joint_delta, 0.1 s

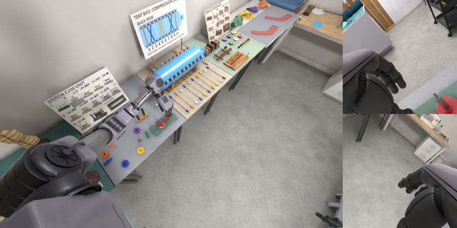R joints -8 59 125 41 -68 32, 455 -425 312, 0 0 -100, 100 0 0, 96, tips 15 -12 123, 26 105 124, 5 106 125, -16 106 122, -40 102 103. L joints 19 28 82 66 -103 -87, 461 361 158, 0 -2 -100, 4 100 -2, 34, tips 15 -22 124, 23 -71 125, 5 -72 125, -11 -40 66, -27 -38 60. Torso joints 785. Base. Head 45 62. Camera 205 45 899, 33 33 -88, 71 -71 0

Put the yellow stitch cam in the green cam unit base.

R500499500499499500500 L439527572530525542503t500502500i500498500m500498500r500500500l500500500 B500500500 E501499
